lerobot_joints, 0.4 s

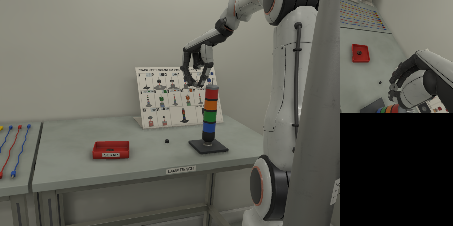R joints 35 8 86 11 77 -85, 592 -220 273, 1 -1 -100, 94 35 1, 17, tips 22 48 176, 34 86 178, 9 86 177, -14 61 80, -31 60 72. Torso joints 389. Camera -215 487 461, 77 -57 -28, -58 -81 4
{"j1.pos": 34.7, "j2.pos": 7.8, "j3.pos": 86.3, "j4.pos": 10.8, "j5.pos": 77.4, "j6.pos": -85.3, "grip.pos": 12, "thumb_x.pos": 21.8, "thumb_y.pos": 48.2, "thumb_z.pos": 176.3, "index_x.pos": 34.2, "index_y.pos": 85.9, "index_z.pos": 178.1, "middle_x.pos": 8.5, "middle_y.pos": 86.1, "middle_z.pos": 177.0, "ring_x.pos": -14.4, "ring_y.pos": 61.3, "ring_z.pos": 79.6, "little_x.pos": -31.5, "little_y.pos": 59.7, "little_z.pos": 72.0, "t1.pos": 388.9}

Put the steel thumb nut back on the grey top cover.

{"j1.pos": 40.7, "j2.pos": 23.9, "j3.pos": 60.3, "j4.pos": 0.7, "j5.pos": 111.0, "j6.pos": -118.1, "grip.pos": 1, "thumb_x.pos": 23.5, "thumb_y.pos": 59.3, "thumb_z.pos": 173.3, "index_x.pos": 33.1, "index_y.pos": 79.9, "index_z.pos": 176.1, "middle_x.pos": 8.5, "middle_y.pos": 81.3, "middle_z.pos": 175.3, "ring_x.pos": -14.5, "ring_y.pos": 61.6, "ring_z.pos": 79.4, "little_x.pos": -30.9, "little_y.pos": 59.7, "little_z.pos": 72.0, "t1.pos": 388.9}
